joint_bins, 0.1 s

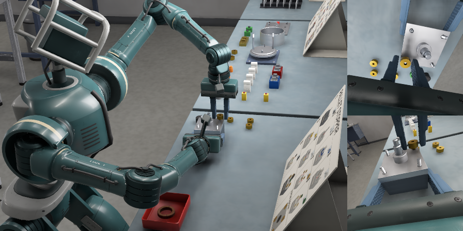R joints 83 11 -102 93 -37 10 -63, 398 218 28, -4 96 -29, 100 5 0, 84. L joints -34 135 32 108 123 -71 127, 426 281 75, 0 0 -100, -100 0 0, 28. Torso joints 280. Base. Camera 798 -1342 943, -28 84 -46, 96 28 -7

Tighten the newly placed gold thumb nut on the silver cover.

128 128 128 128 128 128 128 171 129 130 126 127 132 129 144 66 128 128 128 128
